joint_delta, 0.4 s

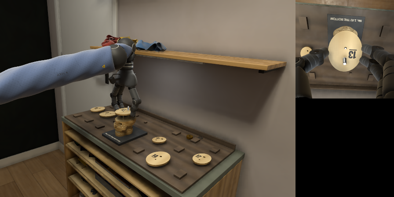R joints 33 3 24 75 -33 -109 -66, 887 -433 135, 3 0 -100, 25 97 1, 71, tips 0 -47 176, 15 46 178, -15 46 178. Torso joints 946. Base. Camera 178 -945 441, 83 48 -28, 50 -86 4

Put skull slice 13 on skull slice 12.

R491508490481500529507485t500515498i500489499m500488499 B500500500
